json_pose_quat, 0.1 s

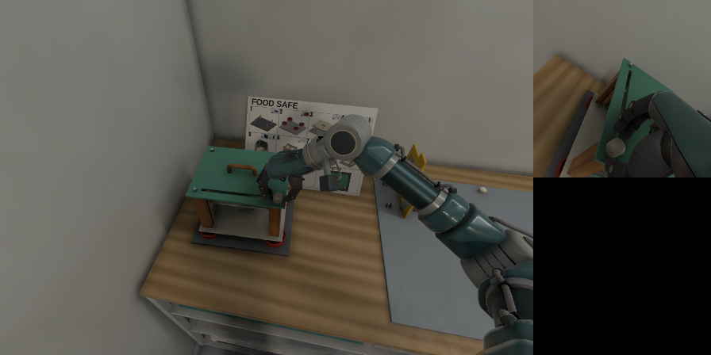R 499 -68 238, 0 8 -100, 34 94 8, 32, tips 15 23 124, 24 71 125, 6 70 125, -10 40 65, -22 39 57. Base. Head -5 48. Camera 132 -11 716, 66 -5 -75, -8 -100 0
{"arm": {"position": [0.499, -0.068, 0.238], "rotation": [0.008, -0.175, -0.984, -0.042], "gripper": 0.032, "thumb": [0.015, 0.023, 0.124], "index": [0.024, 0.071, 0.125], "middle": [0.006, 0.070, 0.125], "ring": [-0.010, 0.040, 0.065], "little": [-0.022, 0.039, 0.057]}, "base": [0.000, 0.000, 0.000], "head": [-0.084, 0.840]}

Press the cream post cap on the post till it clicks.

{"arm": {"position": [0.499, -0.069, 0.250], "rotation": [0.007, -0.175, -0.984, -0.029], "gripper": 0.029, "thumb": [0.015, 0.025, 0.124], "index": [0.024, 0.069, 0.125], "middle": [0.006, 0.067, 0.125], "ring": [-0.010, 0.040, 0.066], "little": [-0.021, 0.039, 0.059]}, "head": [-0.086, 0.843]}
